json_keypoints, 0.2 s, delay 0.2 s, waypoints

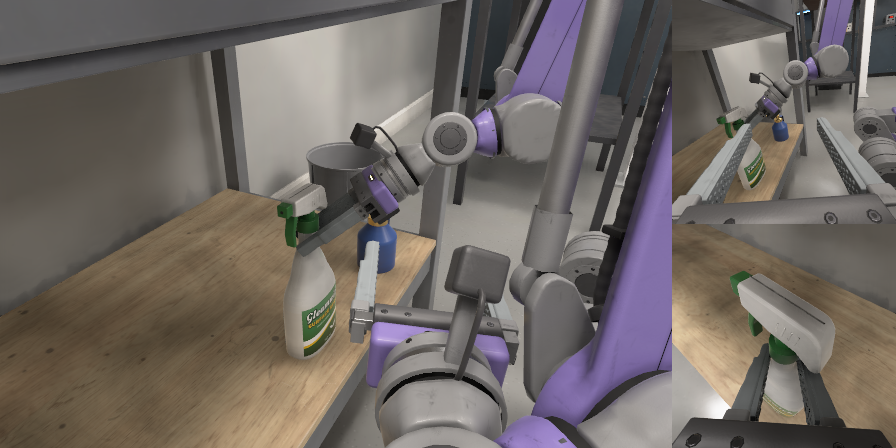R 545 146 189, 66 48 -57, 59 -81 0, 30. L 330 292 305, 36 -93 -7, -93 -35 -5, 80. Camera 240 624 528, 41 -77 -48, -88 -47 0
{"right": {"points": [465.9, 87.8, 257.8, 530.4, 166.0, 189.0, 559.9, 125.7, 189.0]}, "left": {"points": [287.8, 403.9, 313.2, 283.7, 274.5, 302.2, 377.1, 309.7, 307.4]}}

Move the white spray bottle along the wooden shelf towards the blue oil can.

{"right": {"points": [466.6, 88.2, 259.3, 515.6, 186.5, 189.9, 575.0, 106.2, 190.0]}, "left": {"points": [287.6, 403.9, 313.3, 283.5, 274.4, 302.3, 376.9, 309.7, 307.5]}}
